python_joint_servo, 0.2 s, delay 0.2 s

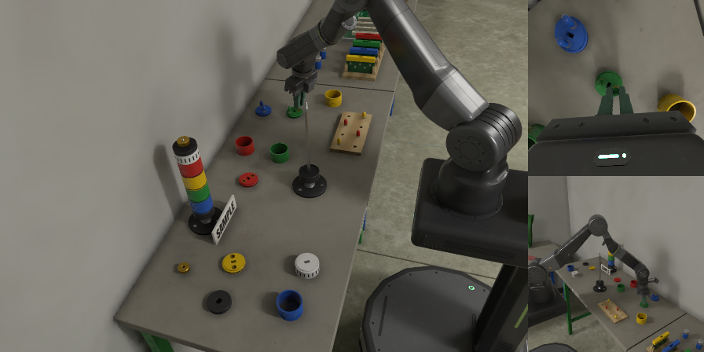R joints 27 59 69 0 42 -2, 596 -348 43, 15 -8 -99, -43 -91 1, 11. Torso joints 520. Base. Camera 200 856 911, 31 -66 -69, -94 -34 -10
arm.servo_j([0.474, 1.029, 1.201, 0.001, 0.740, -0.036])
arm.gripper.move(0.011)
torso.move(0.520)
base.move(0.000, 0.000, 0.000)

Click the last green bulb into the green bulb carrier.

arm.servo_j([0.473, 1.036, 1.198, 0.001, 0.736, -0.034])
arm.gripper.move(0.000)
